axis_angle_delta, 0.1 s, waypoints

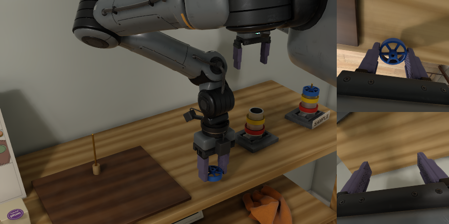R 618 -170 990, 0 0 -100, 0 100 0, 94. L 285 157 867, 0 0 -100, 12 -99 0, 51. Base. Camera -509 631 1549, 80 -35 -48, -41 -91 -1

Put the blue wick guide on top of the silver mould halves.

right position: 0.0 0.0 0.1
left position: 0.0 0.0 0.7; rotation: 0.24 -0.97 0.10 0.8; gripper: 4.4
base: 0.0 0.0 0.0
